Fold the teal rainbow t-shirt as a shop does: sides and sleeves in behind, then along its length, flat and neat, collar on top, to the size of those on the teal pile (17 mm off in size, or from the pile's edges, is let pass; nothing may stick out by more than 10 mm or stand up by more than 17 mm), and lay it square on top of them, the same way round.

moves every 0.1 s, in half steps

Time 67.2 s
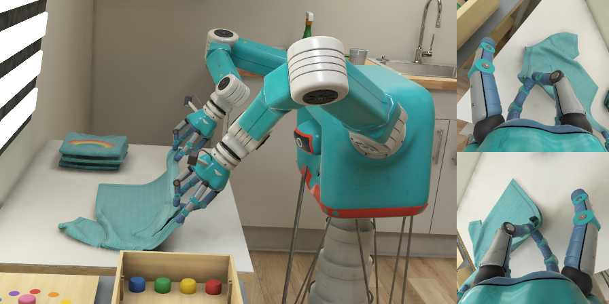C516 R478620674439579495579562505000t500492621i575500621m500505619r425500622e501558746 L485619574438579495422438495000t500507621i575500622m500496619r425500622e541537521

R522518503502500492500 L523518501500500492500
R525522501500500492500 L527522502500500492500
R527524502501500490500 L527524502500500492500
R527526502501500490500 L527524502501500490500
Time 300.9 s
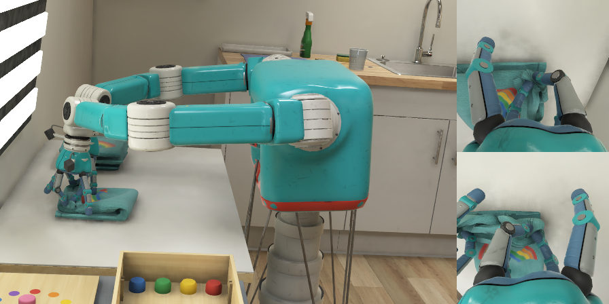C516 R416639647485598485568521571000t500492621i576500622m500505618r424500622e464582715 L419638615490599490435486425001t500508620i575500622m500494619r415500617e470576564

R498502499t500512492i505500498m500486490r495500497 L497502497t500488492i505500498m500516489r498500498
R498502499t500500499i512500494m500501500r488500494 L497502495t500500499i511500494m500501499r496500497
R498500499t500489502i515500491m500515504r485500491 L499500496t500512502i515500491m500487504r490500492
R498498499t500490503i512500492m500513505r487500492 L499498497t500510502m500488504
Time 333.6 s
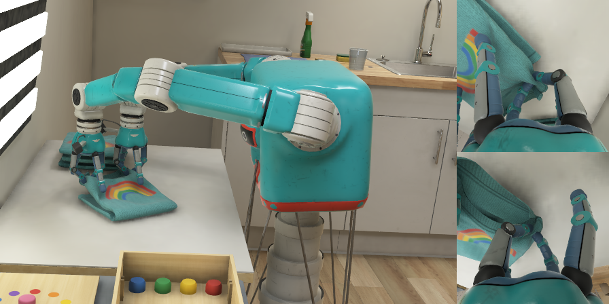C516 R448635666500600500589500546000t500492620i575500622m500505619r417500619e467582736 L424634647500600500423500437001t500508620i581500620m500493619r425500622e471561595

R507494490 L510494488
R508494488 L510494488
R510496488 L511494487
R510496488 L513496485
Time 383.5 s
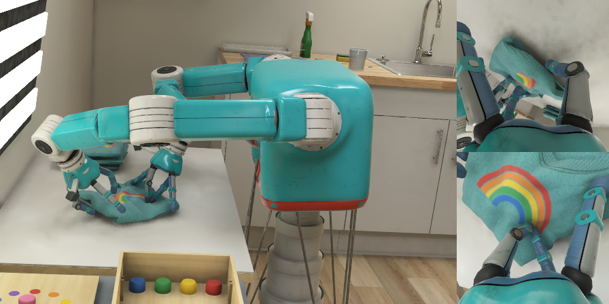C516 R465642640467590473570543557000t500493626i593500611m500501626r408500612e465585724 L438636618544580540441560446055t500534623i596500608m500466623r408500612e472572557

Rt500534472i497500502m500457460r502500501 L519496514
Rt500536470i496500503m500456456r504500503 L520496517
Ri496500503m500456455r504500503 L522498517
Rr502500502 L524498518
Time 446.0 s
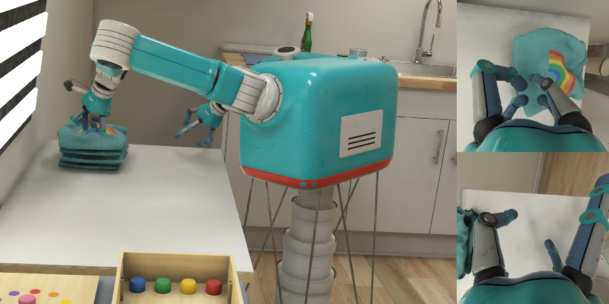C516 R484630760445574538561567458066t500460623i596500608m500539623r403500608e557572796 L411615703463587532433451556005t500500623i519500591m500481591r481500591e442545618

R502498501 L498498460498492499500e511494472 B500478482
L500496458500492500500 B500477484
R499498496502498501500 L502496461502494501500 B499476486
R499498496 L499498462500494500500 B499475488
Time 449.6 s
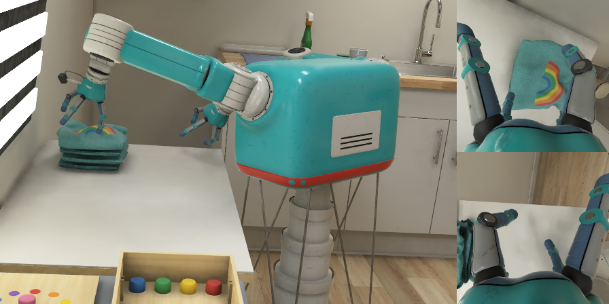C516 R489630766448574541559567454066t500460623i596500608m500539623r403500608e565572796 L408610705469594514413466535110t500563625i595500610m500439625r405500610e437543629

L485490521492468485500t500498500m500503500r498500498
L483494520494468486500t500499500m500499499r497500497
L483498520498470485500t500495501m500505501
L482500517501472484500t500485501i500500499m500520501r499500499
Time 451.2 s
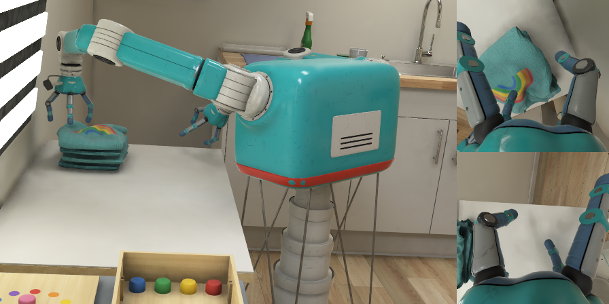C516 R489630766448574541559567454066t500460623i596500608m500539623r403500608e565572796 L396613717500600500403500476090t500552623i596500608m500449624r404500608e434549656

hold
L501496498
L499496497
hold
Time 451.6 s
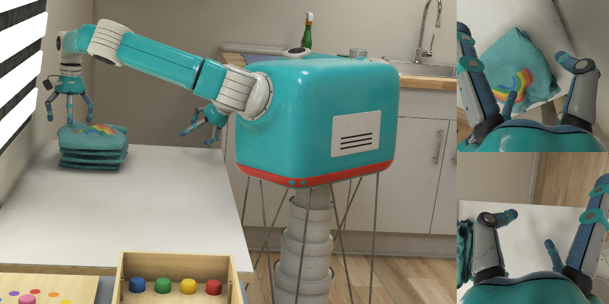C516 R489630766448574541559567454066t500460623i596500608m500539623r403500608e565572796 L396613717500600500403500476090t500552623i596500608m500448624r404500608e434549656

hold
L503510499t500499500m500501500
L504524499t500495500i499500501m500505500r501500501
L504528499t500497500i500500501m500503500r500500501
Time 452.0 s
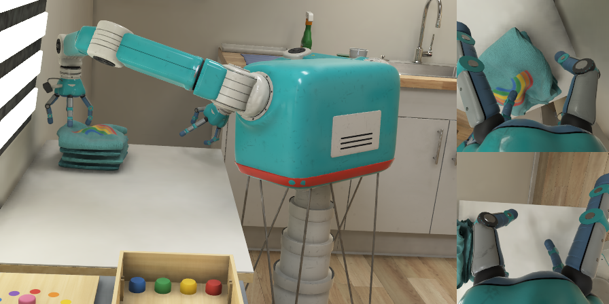C516 R489630766448574541559567454066t500460623i596500608m500539623r403500608e565572796 L396615717500600500403500476089t500551623i596500608m500449623r404500608e434550656

L504526499t500494500i499500501m500508500r501500501
L506524500501500498500t500484498i496500503m500522496r504500503
L506522500t500499500i500500499m500503500r500500499
L504518499t500502500i503500497r497500497
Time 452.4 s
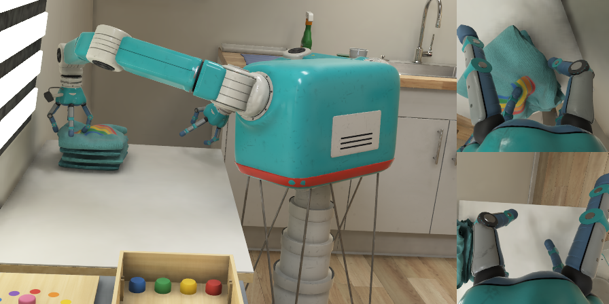C516 R489630766448575541559567454066t500460623i596500608m500539623r403500608e565572796 L397622717501600500403501476062t500539622i592500612m500464622r408500612e433553656

L504514499t500504501i502500498m500493501r496500496
L506510500i502500498m500498500
L506506500t500496500i504500496m500502500
L504502499t500495499i505500496m500508499r497500497
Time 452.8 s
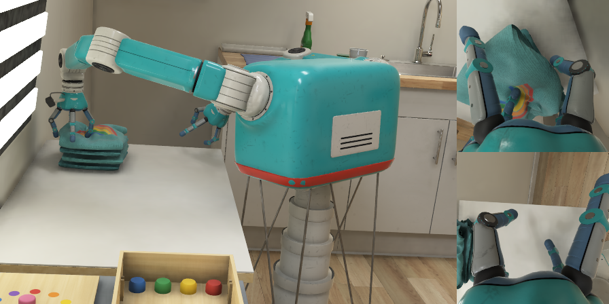C516 R489630766448575541559567454066t500460623i596500608m500539623r403500608e565572796 L398625717501600500403501476072t500543623i591500613m500458623r407500612e433554656

L506500500501500498500t500486497i503500498m500521495r499500499
L506498500t500476493i499500501m500534488r501500501
L506498500t500474491i495500504m500535485r503500502
L506496500t500484495i494500505m500520492r504500503
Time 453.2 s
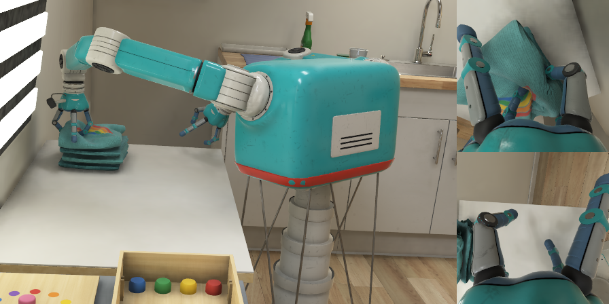C516 R489630766448575541559567454066t500460623i596500608m500539623r403500608e565572796 L399625718502600500403502476018t500519617i592500612m500488614r410500614e433554656

L506496500t500495500i495500504m500505500r504500503
L506496500t500504504i499500501m500494506r501500500
L506498500t500510505i504500497m500485508r495500496
L506498502t500513505i504500497m500479508r493500495
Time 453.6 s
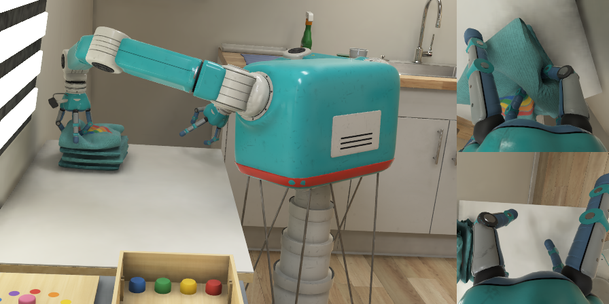C516 R489630766448575541559567454066t500460623i596500608m500539623r403500608e565572796 L400625718501600500403501476018t500519619i589500615m500488617r412500615e433554656

L506496502t500531505i507500494m500484506r492500494
L508496500t500529502m500491503
L508496500t500519500m500499502
L506498500t500504499m500501501
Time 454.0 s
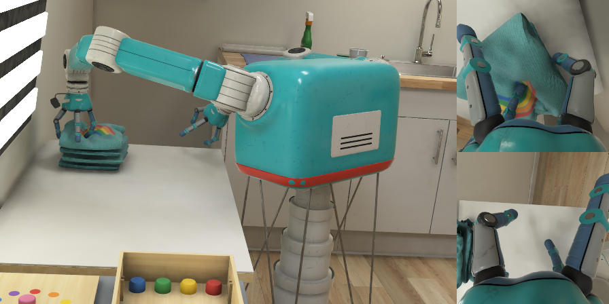C516 R489630766448575541559567454066t500460623i596500608m500539623r403500608e565572796 L401625718501600500403501476060t500548624i593500611m500474623r405500609e433554655

L506498500t500495499i503500497m500503500
L506498500t500490499m500502500
L506496500t500489499
L504496501501500498500t500488500
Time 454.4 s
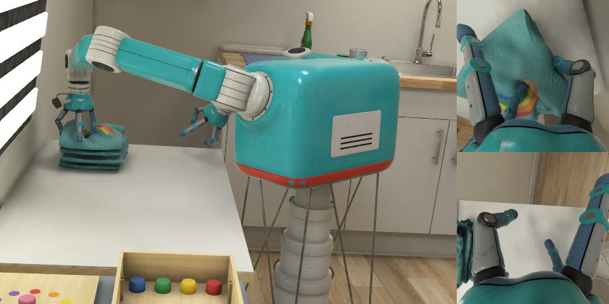C516 R489630766448574541559567454066t500460623i596500608m500539623r403500608e565572796 L402625718501600500403501476052t500543623i593500611m500478623r404500609e433553655

Lt500488500
Lt500489500
Lt500494500m500501500
Lt500490496i502500498m500518492r501500501
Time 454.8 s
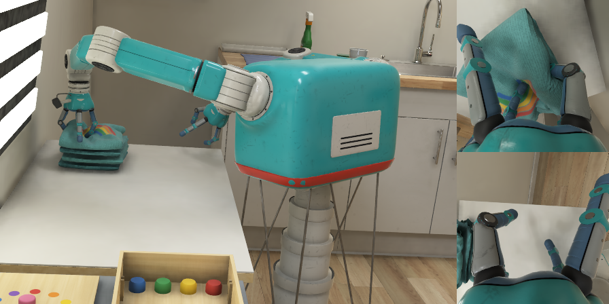C516 R489630766448575541559567454066t500460623i596500608m500539623r403500608e565572796 L403625719502600500403502476036t500528623i593500611m500478623r404500609e433553655

Lt500480490i499500501m500532481r504500503
Lt500479489i496500503m500532479r505500504
Lt500489495i495500504m500516491r505500504
Lt500497500i495500504m500505500r505500504
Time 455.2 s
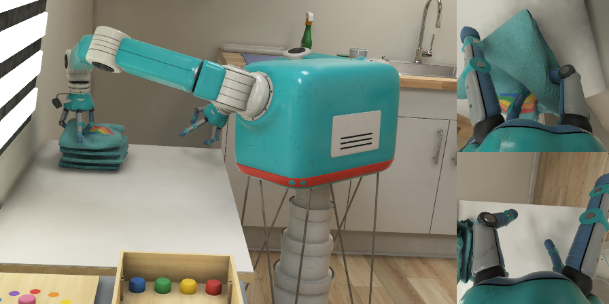C516 R489630766448575541559567454066t500460623i596500608m500539623r403500608e565572796 L403625719502600500403502476004t500516618i590500614m500498614r408500612e433553655

Lt500500502i495500504m500500503r505500504
Lt500500501m500499503r506500504
Lt500498501m500500503r506500504
Li500500499r505500503
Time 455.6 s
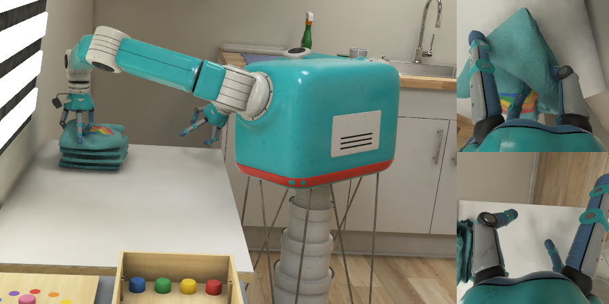C516 R489630766448575541559567454066t500460623i596500608m500539623r403500608e565572796 L403625719502600500403502476008t500518621i585500618m500496618r414500617e433553655

Lt500498501i502500499m500500502
Li502500499r501500501
Lt500499500i500500499m500499502r499500499
Li503500498r497500498
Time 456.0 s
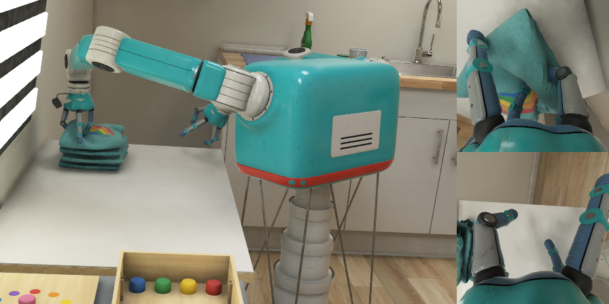C516 R489630766448575541559567454066t500460623i596500608m500539623r403500608e565572796 L403625719502600500403502476009t500518623i585500617m500495621r416500618e433553655

Li504500497m500499501r496500497
Lr495500497
Li504500497r495500497
Lt500500501i505500496r496500497
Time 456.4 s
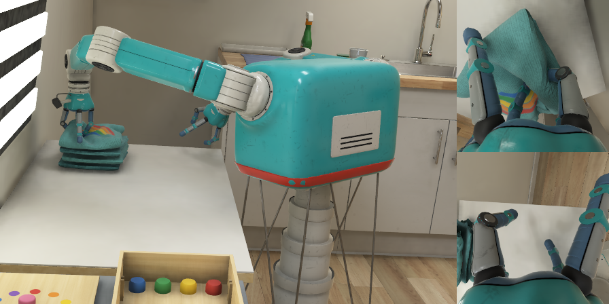C516 R489630766448575541559567454066t500460623i596500608m500539623r403500608e565572796 L403625719502600500403502476010t500518622i589500615m500495622r410500614e433553655

Lr496500497
Lm500499501
Li502500498m500500501r496500497
Lt500499499
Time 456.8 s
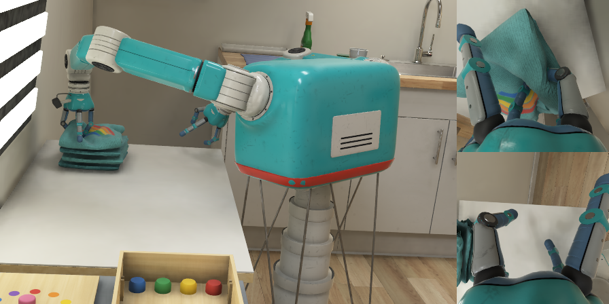C516 R489630766448575541559567454066t500460623i596500608m500539623r403500608e565572796 L403625719502600500403502476011t500518624i593500611m500494623r406500611e433553655

hold
L503498499501500503500i503500497
L503498499501500504500t500501500i503500497m500494501r499500499
L503496499498500508500m500489501r499500499
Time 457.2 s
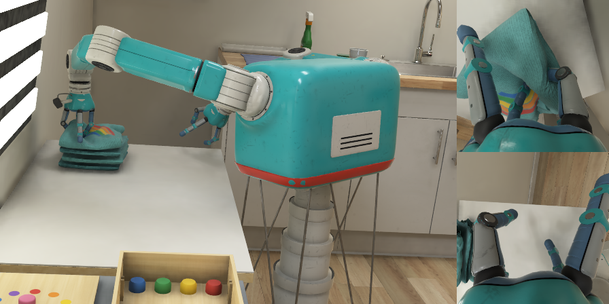C516 R489630766448574541559567454066t500460623i596500608m500539623r403500608e565572796 L403625719500600500403500476013t500519623i592500612m500493623r405500610e433553655

L503492499495500515500t500506500m500482500r498500498
L501492498495500522500t500501500m500488500
L497492497497500518500t500507500m500483500r499500499
L496494499496500511500t500504500
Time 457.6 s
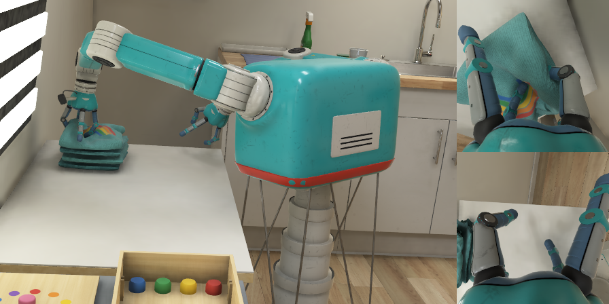C516 R489630766448574541559567454066t500460623i596500608m500539623r403500608e565572796 L402624718487599497404487476034t500524623i592500613m500476623r404500608e434550655

L494496498498500508500t500509500m500488500
L495494496t500506500m500493500
L495494496499500504500t500508500m500490500
L494494498t500506500m500490501
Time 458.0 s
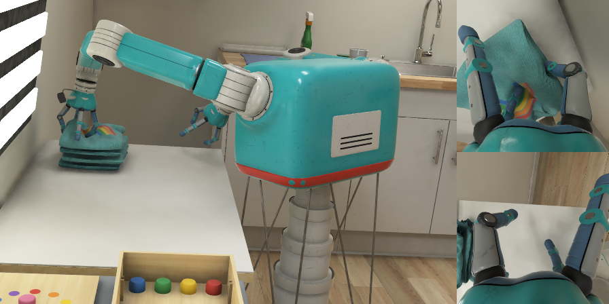C516 R489630766448574541559567454066t500460623i596500608m500539623r403500608e565572796 L401624718484599496404484476051t500531623i592500613m500467622r404500608e434550655

L494496498499500504500t500507500m500489500
L493496496t500506500m500489500
L495494496t500506500m500489500
L495494496499500502500t500507500m500489500
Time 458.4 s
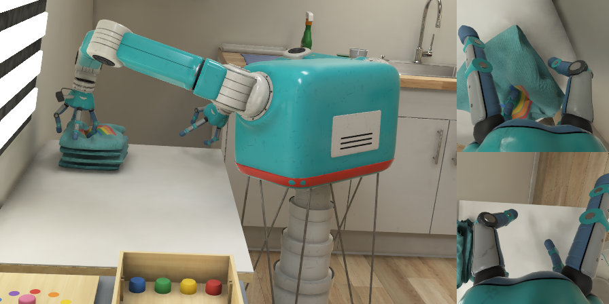C516 R489630766448574541559567454066t500460623i596500608m500539623r403500608e565572796 L399623718482598495405482476072t500540623i592500613m500454623r404500608e434550655

L492494498t500506500m500491500
L492496498501500503500t500507500m500490499
L495496496501500503500
L497496497499500502500
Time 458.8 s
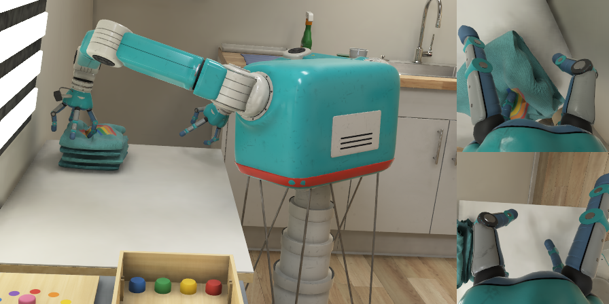C516 R489630766448575541559567454066t500460623i596500608m500539623r403500608e565572796 L397623717481598496405480476089t500548623i592500613m500445622r404500608e434550655

Lm500498500
Lm500500501
Lm500502501
Lm500503501
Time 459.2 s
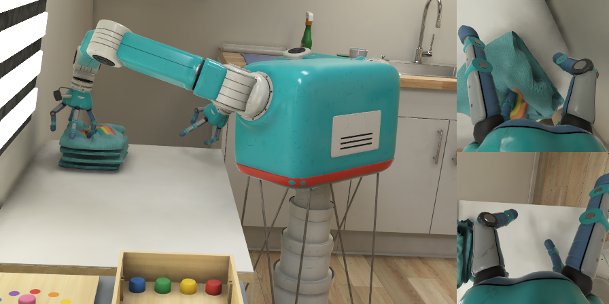C516 R489630766448574541559567454066t500460623i596500608m500539623r403500608e565572796 L397623717481598495405480476089t500548623i592500613m500446623r404500608e434550655

Lm500504501
Lm500504501
L501496498m500504500
Lm500504500
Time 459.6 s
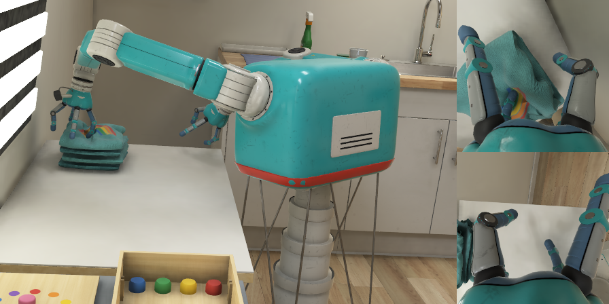C516 R489630766448575541559567454066t500460623i596500608m500539623r403500608e565572796 L397623717481598495405480476085t500548623i592500613m500450623r404500608e434550655

hold
Lm500503500
Lt500501500i505500496m500501500
L500488500501500496500m500501500
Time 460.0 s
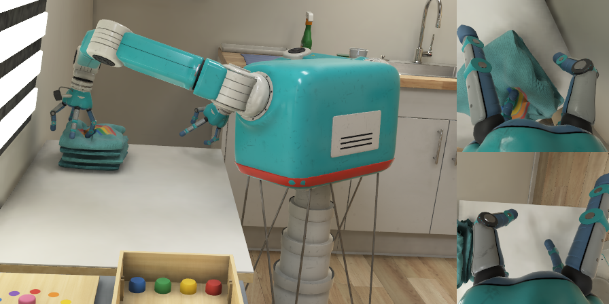C516 R489630766448575541559567454066t500460623i596500608m500539623r403500608e565572796 L397623717481598495405480476084t500549623i593500611m500452623r404500608e434550655

L500476500504500489500t500502500i502500498m500499500
L504472508506500481500i502500498m500498500
L505476516505500476500t500502500i502500498m500497500
L507486525505500478500
